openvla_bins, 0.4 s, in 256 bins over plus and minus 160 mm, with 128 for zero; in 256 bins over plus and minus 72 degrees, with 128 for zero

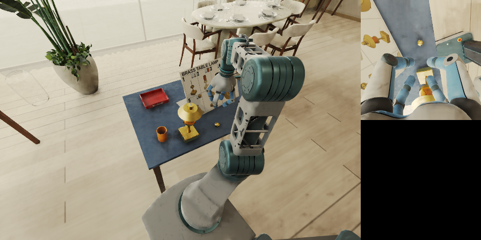R 193 -95 765, 0 63 77, -55 65 -53, 46, tips 0 -32 157, 32 0 158, 0 33 158, -32 0 157. Base. Camera 743, 0 -64 -77

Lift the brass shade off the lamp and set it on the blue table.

88 113 85 128 128 128 74 128 128 128 128 128 128 128 128 128 128 128 128 128 128 128
